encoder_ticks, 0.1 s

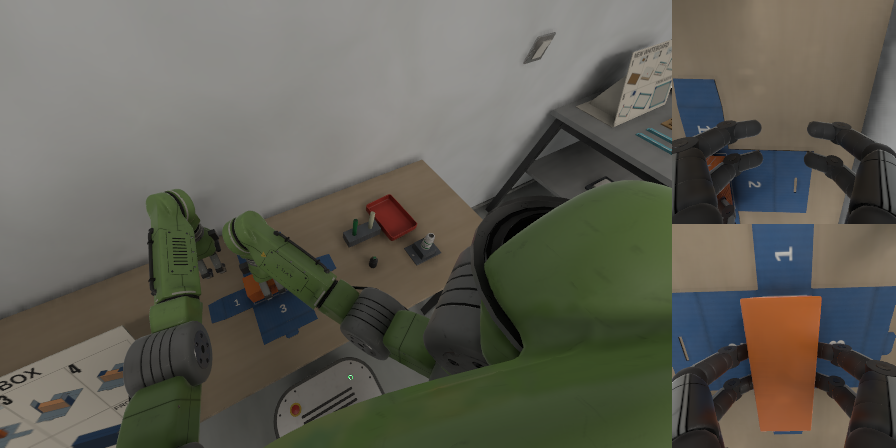R joints -30 -17 66 54 133 129 -16, 438 5 45, 0 0 -100, -100 2 0, 52, tips 19 -34 140, 18 34 136, -18 34 137, -18 -34 136. L joints -7 4 59 35 137 123 -36, 563 135 53, -1 0 -100, 100 -2 -1, 44, tips 18 30 131, 18 -30 131, -18 -30 131, -18 30 131. Torso joints 719. Base. Camera 98 -31 754, 50 -25 -83, -45 -89 0
1712,1858,2799,2662,3566,3521,1864,52,19,-34,140,18,34,136,-18,34,137,-18,-34,136,1963,2099,2722,2446,3612,3446,1639,44,18,30,131,18,-30,131,-18,-30,131,-18,30,131,719,0,0,2048

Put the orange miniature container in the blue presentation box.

1711,1853,2787,2671,3575,3507,1874,37,19,-25,137,18,20,133,-18,20,133,-18,-20,132,1963,2099,2722,2446,3612,3446,1639,44,18,30,131,18,-30,131,-18,-30,131,-18,30,131,719,0,0,2048
